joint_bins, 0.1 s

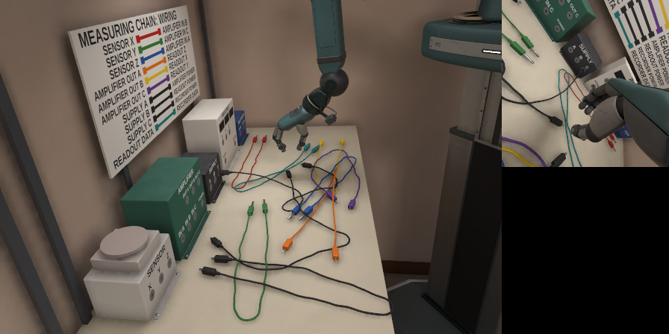R joints 46 65 121 -48 -22, 375 -323 107, -8 -24 -97, 88 -48 5, 32, tips 15 24 124, 24 70 125, 6 70 125. Torso joints 848. Base. Camera 843 630 567, -30 -85 -44, -92 37 -9

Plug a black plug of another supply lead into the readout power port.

129 135 121 131 130 51 127 120 130 129 132 130 128 132 129 128 128 128 128
